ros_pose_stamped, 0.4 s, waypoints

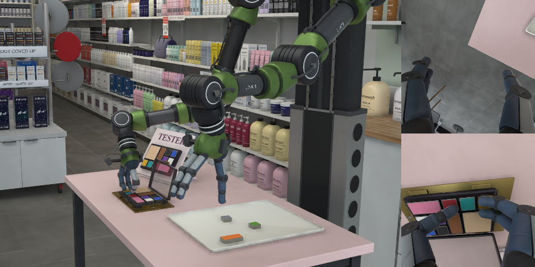R 481 -378 884, 0 0 -100, -31 -95 0, 33, tips 0 -25 129, 12 25 131, -12 25 130. L 736 219 1065, 30 0 -95, -95 0 -30, 126, tips 0 75 145, 12 -74 147, -12 -74 147. Base. Camera 1583 1071 1439, -69 -70 -19, -71 70 1
right_pose: {position: {x: 0.4812, y: -0.3781, z: 0.8838}, orientation: {x: -0.988, y: 0.157, z: -0.001, w: 0.001}}
right_gripper: {position: 0.0331}
right_thumb: {thumb_x: 0.0000, thumb_y: -0.0255, thumb_z: 0.1292}
right_index: {index_x: 0.0115, index_y: 0.0247, index_z: 0.1306}
right_middle: {middle_x: -0.0115, middle_y: 0.0247, middle_z: 0.1302}
left_pose: {position: {x: 0.7358, y: 0.2195, z: 1.0652}, orientation: {x: -0.699, y: 0.699, z: -0.106, w: 0.108}}
left_gripper: {position: 0.1261}
left_thumb: {thumb_x: 0.0000, thumb_y: 0.0752, thumb_z: 0.1454}
left_index: {index_x: 0.0115, index_y: -0.0741, index_z: 0.1465}
left_middle: {middle_x: -0.0115, middle_y: -0.0741, middle_z: 0.1465}
base: {forward: 0.0000, left: 0.0000, turn_left: 0.000}

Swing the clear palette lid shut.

right_pose: {position: {x: 0.4786, y: -0.3765, z: 0.9074}, orientation: {x: -0.988, y: 0.157, z: -0.001, w: 0.001}}
right_gripper: {position: 0.0336}
right_thumb: {thumb_x: 0.0000, thumb_y: -0.0258, thumb_z: 0.1291}
right_index: {index_x: 0.0115, index_y: 0.0250, index_z: 0.1302}
right_middle: {middle_x: -0.0115, middle_y: 0.0252, middle_z: 0.1301}
left_pose: {position: {x: 0.7358, y: 0.2194, z: 1.0652}, orientation: {x: -0.699, y: 0.699, z: -0.107, w: 0.108}}
base: {forward: 0.0001, left: 0.0000, turn_left: 0.000}
